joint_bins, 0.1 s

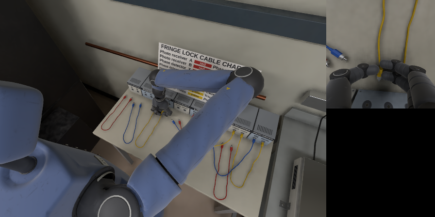R joints 99 21 -115 115 -66 -2 88, 630 -16 4, 0 1 -100, -6 100 1, 2, tips 0 -15 157, 15 6 160, -15 12 159. Torso joints 745. Base. Camera 135 -369 1001, 45 31 -84, 47 -88 -7

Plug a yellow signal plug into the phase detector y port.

130 128 130 129 126 130 129 0 128 126 130 128 130 130 128 130 129 128 128 128 128
